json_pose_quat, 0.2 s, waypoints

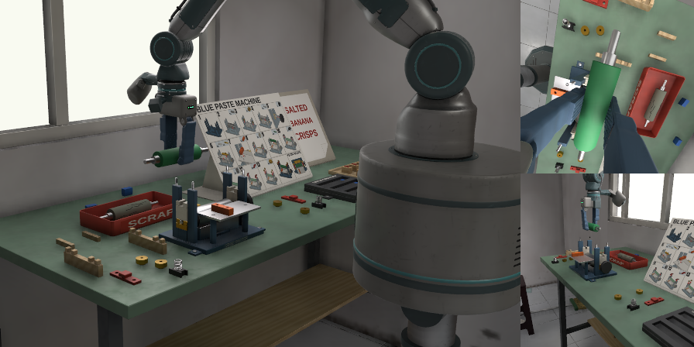R 586 162 197, 1 0 -100, 100 -7 1, 33. Camera -431 1232 533, 57 -79 -24, -81 -59 2
{"arm": {"position": [0.586, 0.162, 0.197], "rotation": [0.003, 0.730, 0.684, 0.003], "gripper": 0.033}}

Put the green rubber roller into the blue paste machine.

{"arm": {"position": [0.568, 0.117, 0.183], "rotation": [0.000, 0.727, 0.686, -0.003], "gripper": 0.024}}
